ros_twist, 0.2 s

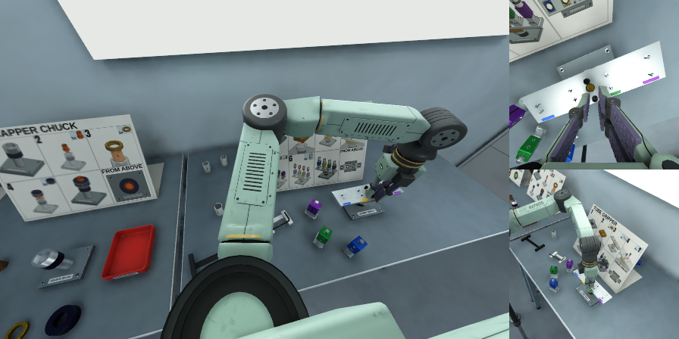R 452 -454 94, 0 0 -100, -37 -93 0, 14. Base. Head -12 48. Camera 233 -16 548, 65 -14 -74, -21 -98 0

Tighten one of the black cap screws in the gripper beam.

twist: {linear: {x: -0.002, y: 0.001, z: 0.000}, angular: {x: 0.00, y: 0.00, z: 1.86}}
gripper: {position: 0.014}
cmd_vel: {linear: {x: 0.000, y: 0.000}, angular: {z: 0.00}}
head: {pan: 0.00, tilt: 0.00}
